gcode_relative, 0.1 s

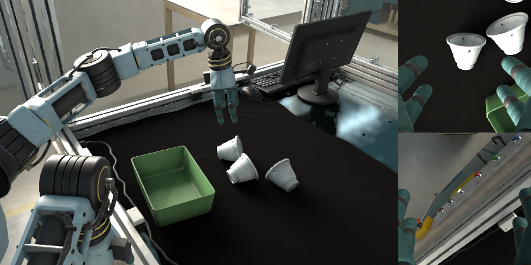R 344 50 160, 0 0 -100, 0 100 0, 112, tips 19 -66 131, 19 66 131, -19 66 131, -19 -66 131. L 460 636 169, 20 2 -98, 8 -100 0, 78, tips 19 47 131, 19 -47 131, -19 -47 131, -19 47 131. Camera 559 -249 673, -17 82 -55, 98 20 0

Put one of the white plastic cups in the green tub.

T1 G91 G1 X0.9 Y-0.1 Z-6.9
T2 G91 G1 X-0.4 Y-0.1 Z-8.2 A0.0 B0.0 C0.0 S77.9
